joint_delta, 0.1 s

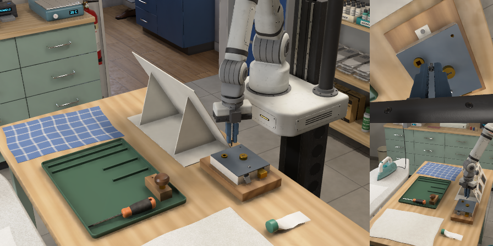R joints -32 21 132 1 27 -35, 383 206 124, 0 1 -100, -92 39 0, 8. Torso joints 609. Base. Camera 1240 1314 933, -46 -75 -47, -84 54 -2

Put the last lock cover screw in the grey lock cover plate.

R484479565503457311493
